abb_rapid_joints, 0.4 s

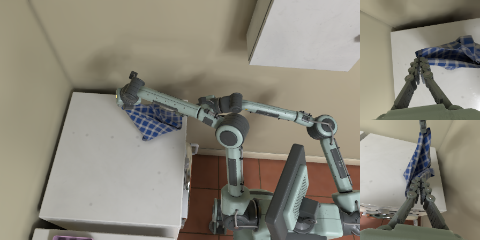R joints 106 -14 -85 68 -73 38 -4, 472 432 1013, 7 85 -53, 100 -7 1, 2. L joints 150 7 113 79 35 59 118, 465 666 1061, 29 33 -90, 20 -94 -28, 2. Torso joints 250. Camera -124 434 2070, 47 0 -88, 6 -100 3
T_ROB_R: MoveAbsJ [105.9,-14.5,-85.4,67.8,-73.5,38.2,-3.5], vmax, fine, tool0;
T_ROB_R: g_MoveTo 2.0;
T_ROB_L: MoveAbsJ [149.9,6.8,112.9,78.7,34.8,59.1,117.9], vmax, fine, tool0;
T_ROB_L: g_MoveTo 1.7;
Set_torso [249.5];

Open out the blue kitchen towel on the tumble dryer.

T_ROB_R: MoveAbsJ [116.3,-13.8,-88.6,69.0,-81.1,30.8,17.8], vmax, fine, tool0;
T_ROB_R: g_MoveTo 1.3;
T_ROB_L: MoveAbsJ [149.1,10.3,109.2,70.2,41.6,54.2,126.6], vmax, fine, tool0;
T_ROB_L: g_MoveTo 0.0;
